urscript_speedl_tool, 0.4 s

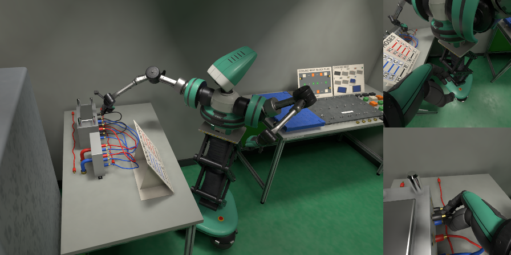R -560 1114 1755, -49 87 -4, 16 13 98, 1, tips 10 36 124, 25 52 126, 6 52 127, -10 43 56, -22 42 51. L 428 950 1228, 34 92 22, 69 -9 -71, 29, tips 15 -25 124, 24 -69 125, 7 -68 125, -10 -40 66, -21 -39 60. Base. Camera 2093, 4 56 83, 100 -8 0

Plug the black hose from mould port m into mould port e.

speedl(in_tool([-0.010, 0.009, -0.007, 0.00, 0.00, 0.00]), a=5) # right
rq_move(255) # right
set_thumb([0.000, 0.000, 0.000]) # right
set_index([0.000, 0.000, 0.000]) # right
set_middle([0.000, 0.000, 0.000]) # right
set_ring([0.000, 0.000, 0.000]) # right
set_little([0.000, 0.000, 0.000]) # right
speedl(in_tool([0.000, 0.000, 0.000, 0.00, 0.00, 0.00]), a=5) # left
rq_move(177) # left
set_thumb([0.000, 0.000, 0.000]) # left
set_index([0.000, 0.000, 0.000]) # left
set_middle([0.000, 0.000, 0.000]) # left
set_ring([0.000, 0.000, 0.000]) # left
set_little([0.000, 0.000, 0.000]) # left
set_base([0.001, -0.001, 0.003])
